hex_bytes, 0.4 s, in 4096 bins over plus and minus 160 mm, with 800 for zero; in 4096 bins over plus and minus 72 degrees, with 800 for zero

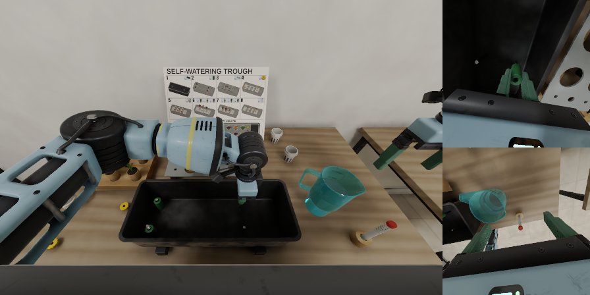R 448 308 244, 0 100 0, 100 0 0, 110. L 69 483 256, 0 100 0, 0 0 100, 21. Base. Head 0 46. Camera 1408, 0 72 70, 100 0 0

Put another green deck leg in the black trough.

800800800800800800000804800970800800800FFF800800800800800
